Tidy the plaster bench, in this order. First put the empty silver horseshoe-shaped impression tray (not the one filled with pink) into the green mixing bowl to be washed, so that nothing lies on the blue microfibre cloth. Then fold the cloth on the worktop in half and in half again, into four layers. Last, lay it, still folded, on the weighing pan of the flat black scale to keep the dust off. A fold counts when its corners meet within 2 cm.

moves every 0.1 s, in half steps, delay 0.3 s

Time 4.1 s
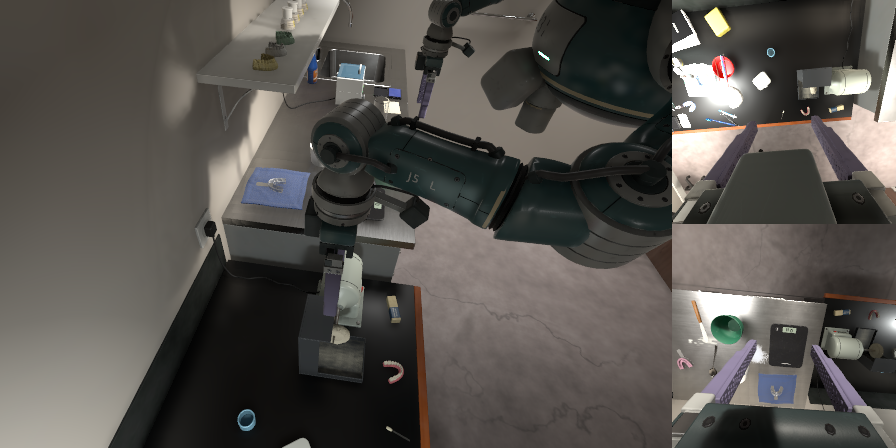C545 R570608479500600500488500401080e620530494 L510602323500600500513500599080e560541301

hold
R492496500501488501500
R479488501506470506500
R465478504510450507500
R453472504513434510500
R445470504516426513500
R442468504516422513500
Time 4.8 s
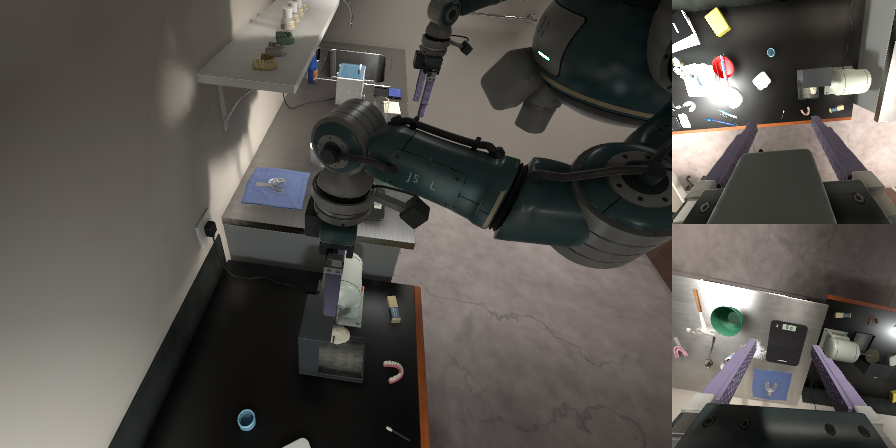C545 R567607479498600502501502400080e619531494 L510602323500600500513500599080e560541301

R443468503517422511500
R443466503517422511500
R442466502517422511500
R441466503520422511500
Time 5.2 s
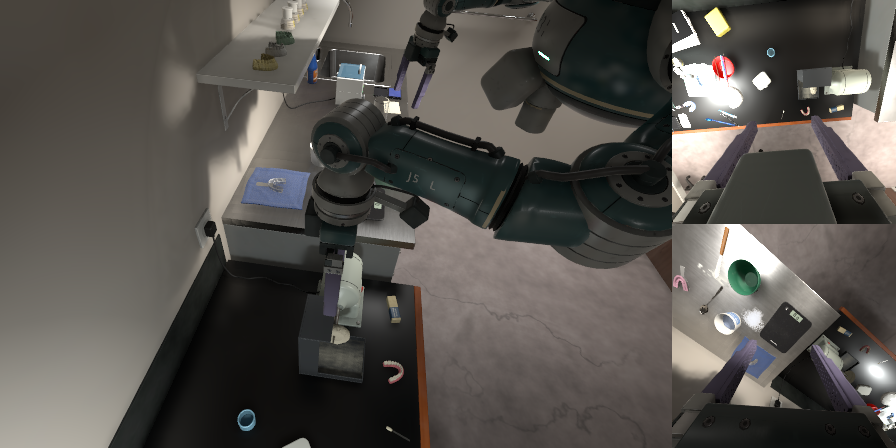C545 R556600480487599508549514414080e617536493 L510602324500600500513500599080e560541301

R442468502521422510500
R443466503525422508500
R442464502528424508500
R442464502530424507500
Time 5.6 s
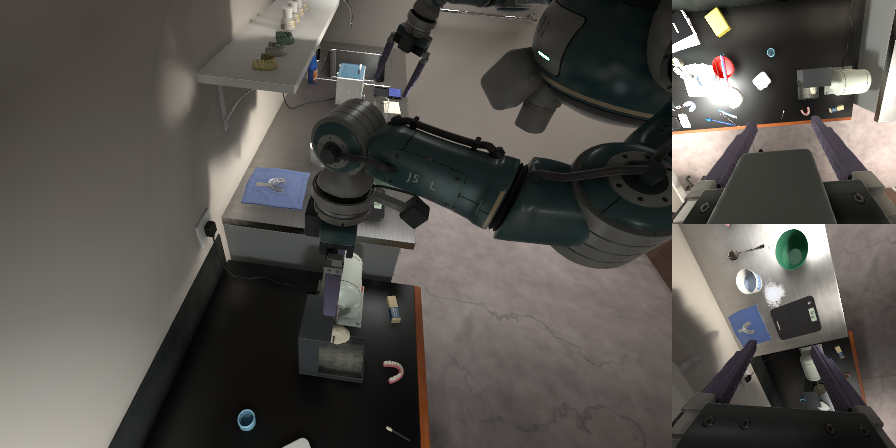C545 R545594480475596511584527454080e613538492 L510602323500600500513500599080e560541301

R441466503533426507500
R441464503534428508500
R442464502537428508500
R442464504540430508500
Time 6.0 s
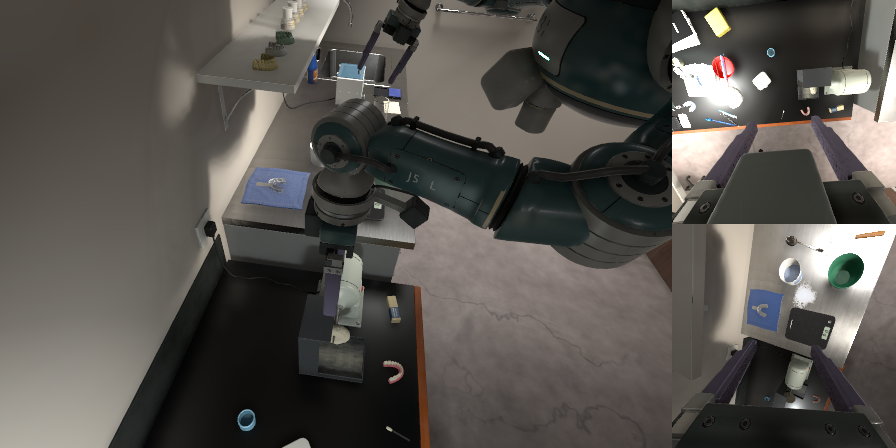C545 R535588481466593512594535501080e608540491 L510602323500600500513500599080e560541301

R442464502541430507500
R442464502542432508500
R442464502544432510500
R442464502542432508500
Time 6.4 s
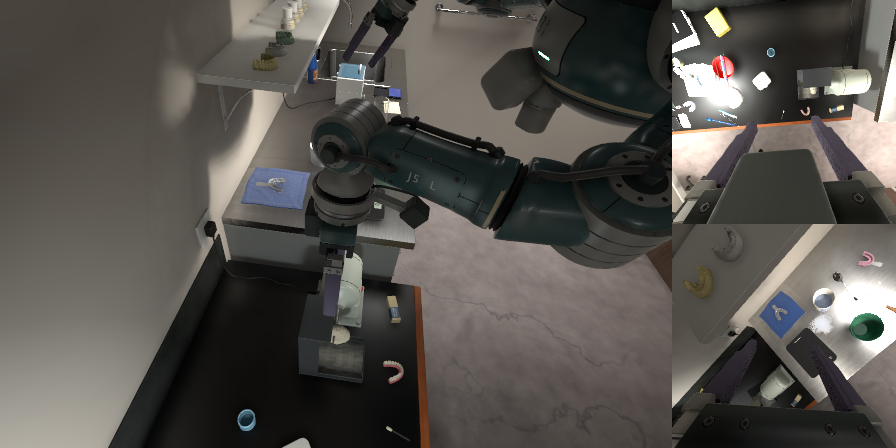C545 R523580481454588515578532554080e602541489 L510602323500600500513500599080e560541301

R448468502538440507500
R458474500531452506500
R476484499520468506500
R489492500
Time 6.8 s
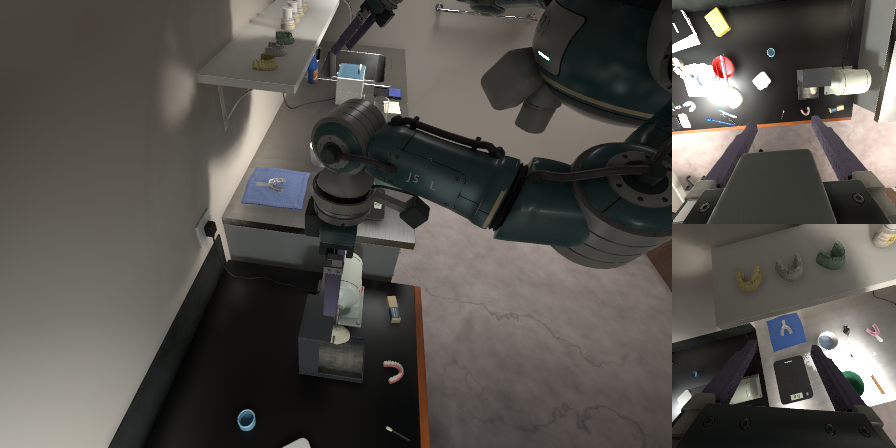C545 R510572482441580514537511592080e597540488 L510602323500600500513500599080e560541301

hold
hold
hold
hold
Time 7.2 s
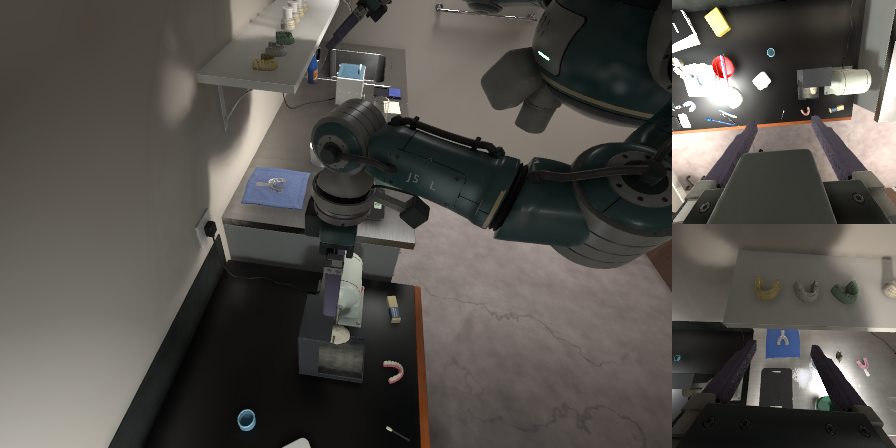C545 R506570482437577512519500598080e595539488 L510602323500600500513500599080e560541301

R500504500 L500504500
R500510500e499510499 L500510500e500510500
R500518500e499518499 L500518500e500518500
R501524499e499526499 L500524500e500526500
R500530500e500532500 L500530500e500532500
R500538500e500538500 L500538500e500538500
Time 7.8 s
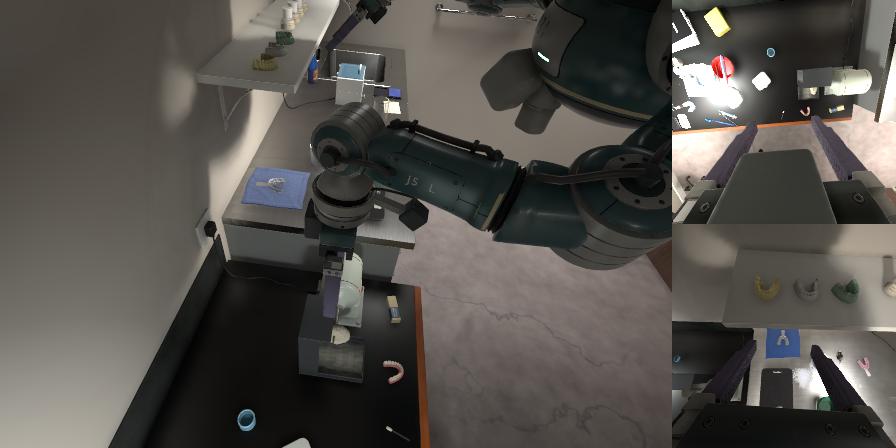C545 R506571482437576512519500598080e595539488 L510604323500600500512500599080e560542301

R500544500e500542500 L500544500e500542500
R500548500e500544500 L500550500e500544500
R500552500e500546500 L500554500e500548500
R501554501e500548500 L500552500e500550500
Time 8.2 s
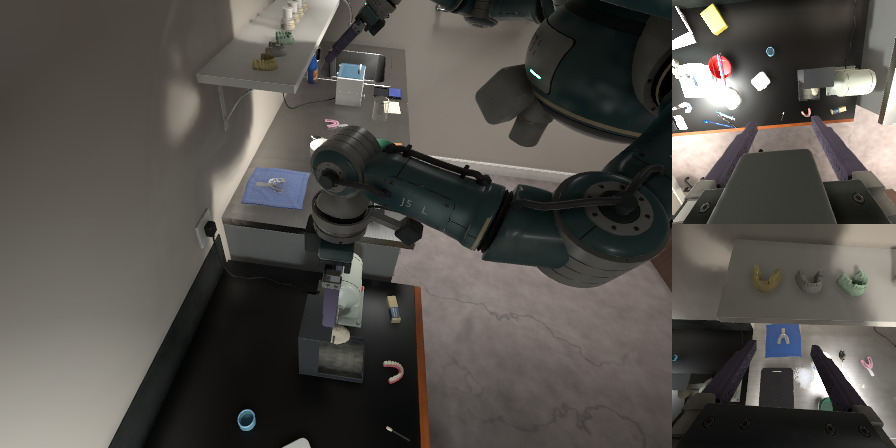C545 R506578482437576512519500598080e595546487 L510610323500600500513500599080e560548301

R500550500e500548500 L500550500e500550500
R500550500e500548500 L500548500e500550500
R500546500e499548499 L500546500e500548500
R500546500e499546499 L500544500e500546500
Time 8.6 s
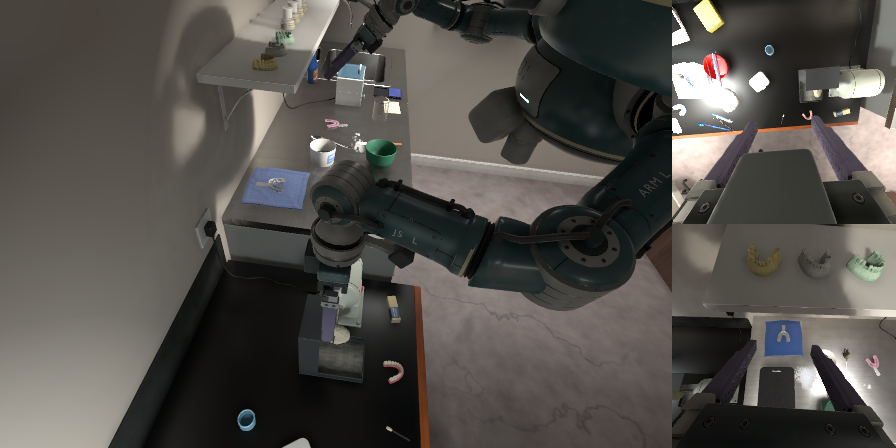C545 R506588482437576512519500598080e596555488 L510621323500600500512500599080e560558301

R500542500e499544499 L500542500e500542500
R500540500e500540500 L500540500e500540500
R500538500e500538500 L500540500e500540500
R500540500e500540500 L500540500e500540500
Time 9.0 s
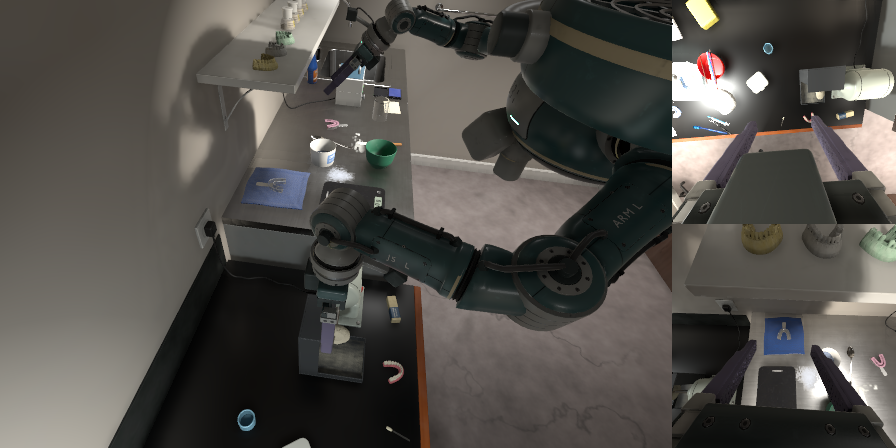C545 R506598482437576512519500598080e596565488 L510630323500600500513500599080e560567301

R500542500e500542500 L500542500e500540500
R500542500e500540500 L500542500e500540500
R500538500e499540501 L500538500e500540500
R500542500e500542500 L500542500e500542500
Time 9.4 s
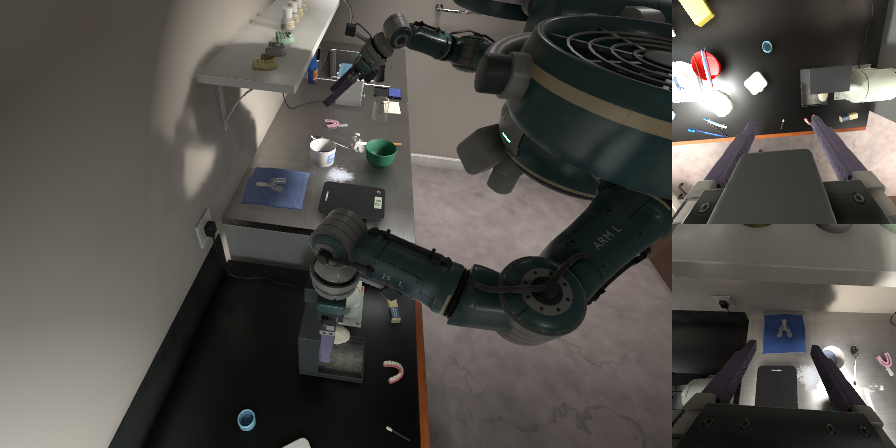C545 R506605482437576512519500598080e596573488 L510637323500600500513500599080e561576301

R500540500e500542500 L500540500e500542500
R500542500e500542500 L500542500e500542500
R500542500e500542500 L499540501e500542500
R500544500e500542500 L500544500e500542500
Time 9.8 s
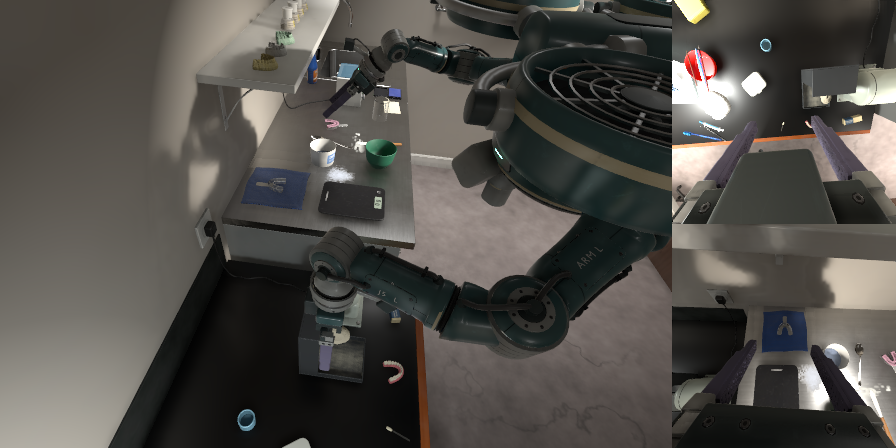C545 R506613482437576512519500598080e596581488 L510645324500600500513500599080e561584301

R500540500e500540500 L500540500e500540500
R500538500e500540500 L500540500e500540500
R500540500e500540500 L500540500e500540500
R500542500e500540500 L500542500e500542500
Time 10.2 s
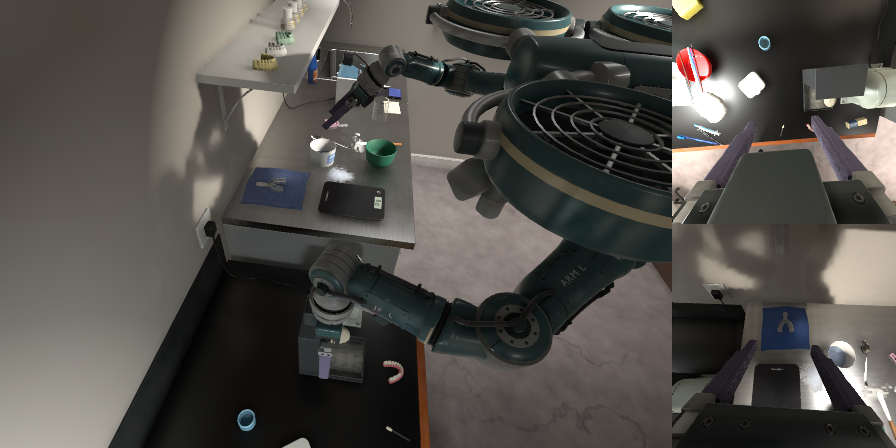C545 R506622482437576512519500598080e596589488 L510654324500600500513500599080e560592301

R500542500e500542500 L500542500e500542500
R500542500e500542500 L500542500e500542500
R500542500e500542500 L500540500e500540500
R500542500e500540500 L500540500e500540500
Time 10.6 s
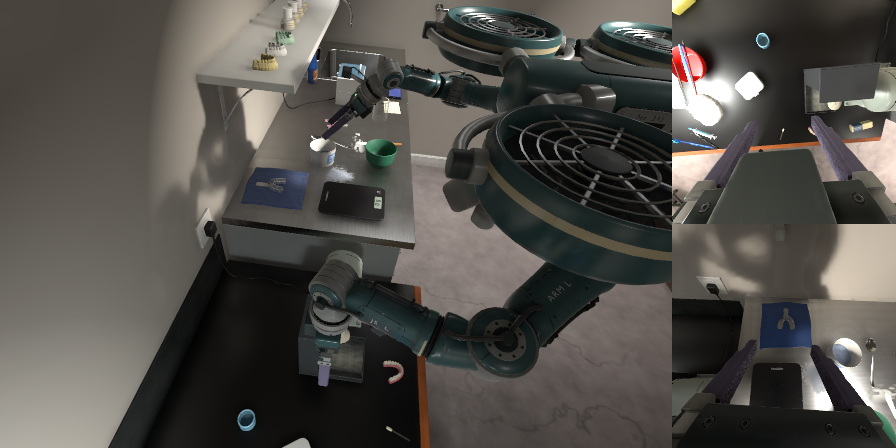C545 R506630482437576512519500598080e596597488 L510662324500600500513500599080e561600301

R500540500e500540500 L500540500e500540500
R500538500e500540500 L500540500e500540500
R500538500e499540501 L500538500e500540500
R500544500e500544500 L500542500e500542500
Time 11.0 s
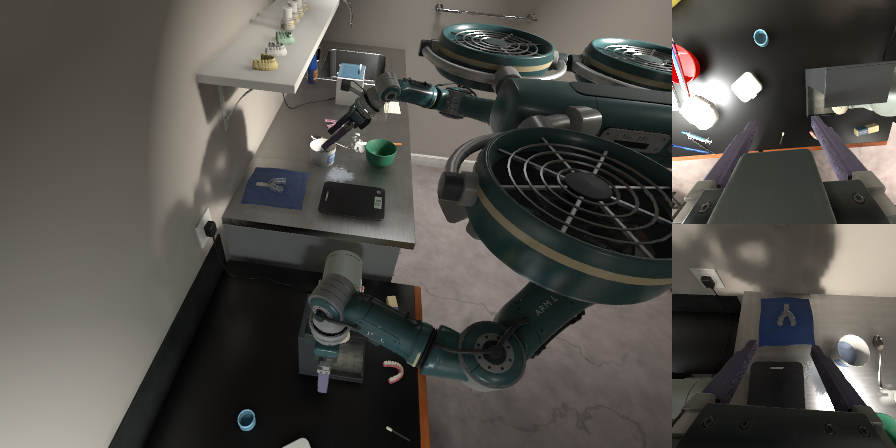C545 R506639482437576512519500598080e596606487 L510671324500600500513500599080e560608301

R501542501e500542500 L500542500e500542500
R500540500e500542500 L500542500e500542500
R500540500e499542501 L500542500e500542500
R500546500e500544500 L500544500e500544500
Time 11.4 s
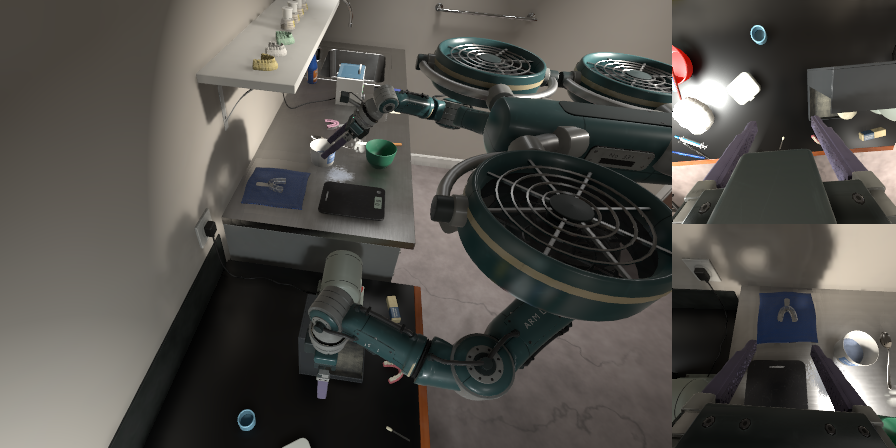C545 R506647482437576512519500598080e596614488 L510680324500600500513500599080e560617301

R500546500e500544500 L500544500e500544500
R500542500e499544499 L500542500e500544500
R500542500e499542499 L500542500e500542500
R500542500e500540500 L500542500e500540500
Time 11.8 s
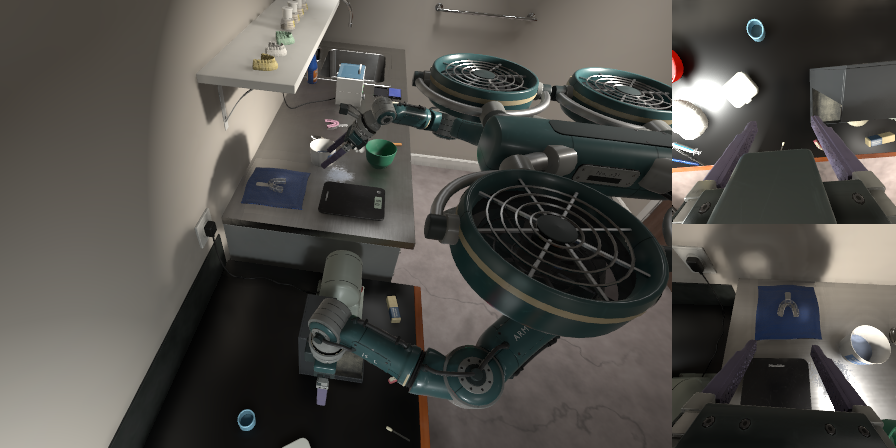C545 R506655482437576512519500598080e596623488 L510687323500600500513500599080e560625301

R500538500e499538501 L500540500e500540500
R500532500e497538500 L500532500e499538499
R500526500e497536500 L500526500e500534497
R500520500e497526500 L500518500e499524499
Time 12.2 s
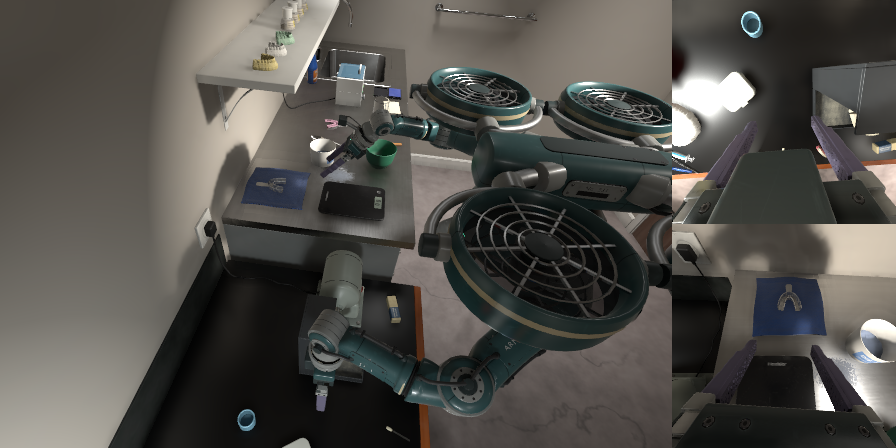C545 R506664482437576512519500598080e596631487 L510697324500600500513500599080e561634301

R500512500 L500512500e500514500
hold
L500504500
hold
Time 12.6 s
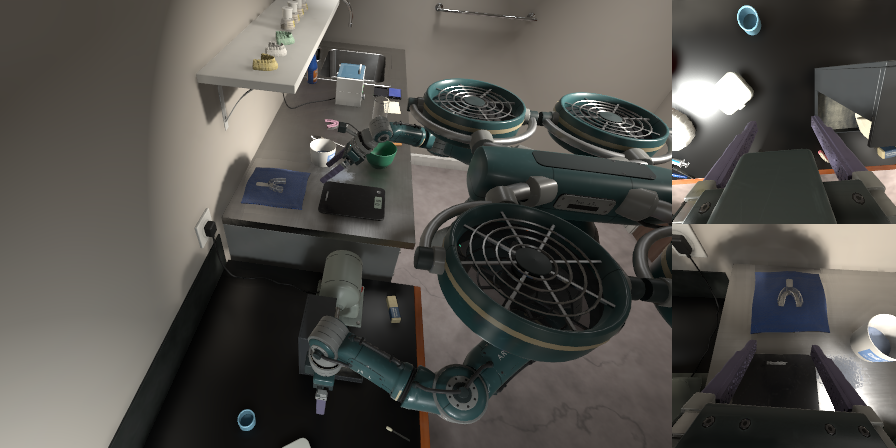C545 R506669482437576512519500598080e595638488 L510701324500600500513500599080e560640301

hold
hold
R477510509501502501500
R452522517503502506500
R425534527503504508500
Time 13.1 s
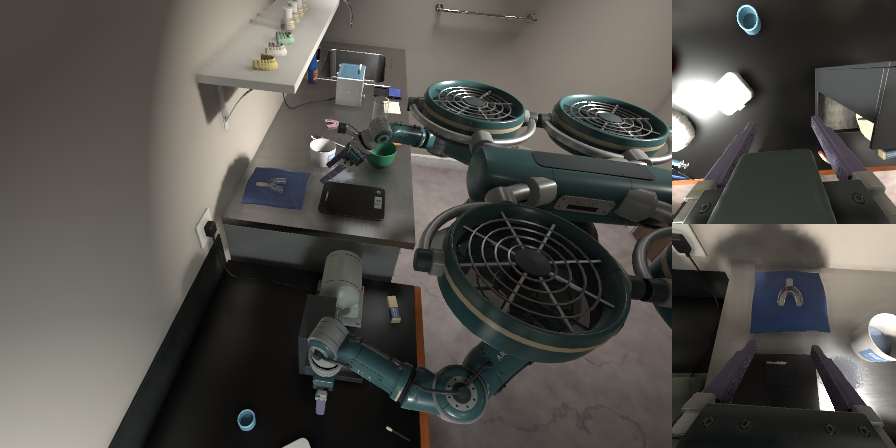C545 R506669482437576512519500598080e595638488 L510702324500600500513500599080e560641301

R415544531503504511500
R419554530501504510500
R431562527503502508500
R451554519
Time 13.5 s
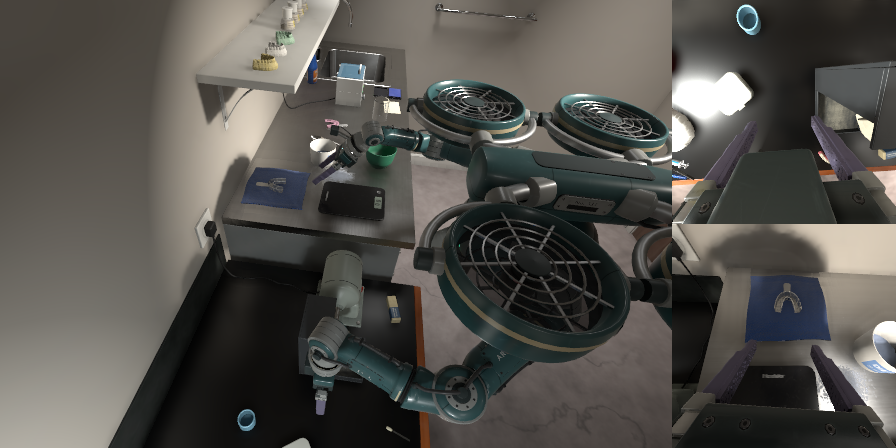C545 R497673485435575514521500598080e590641484 L510702324500600500513500599080e560641301

R469544511
R482528507
R489516506
hold
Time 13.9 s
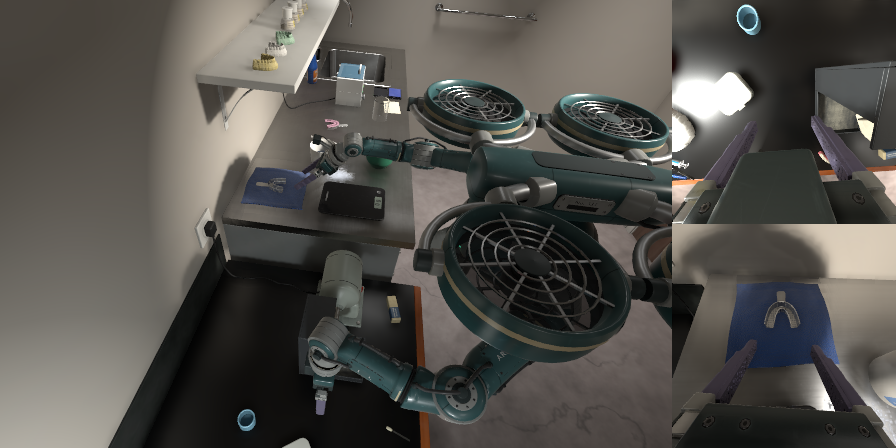C545 R484684490432571516522500598080e580644475 L510702324500600500513500599080e560641301

R499504501
hold
hold
hold
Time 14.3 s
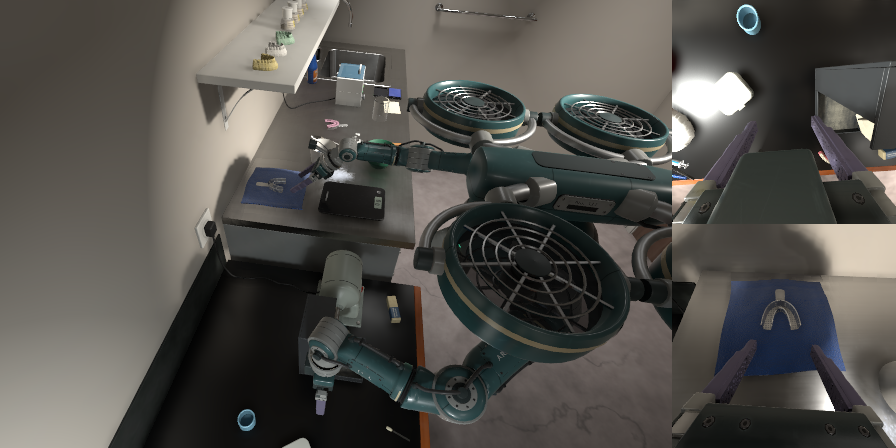C545 R481688491431571516522500597080e577644472 L510702324500600500513500599080e560641301

R500502500
R500514500
R500524497499502499500
R501522499
R500512500
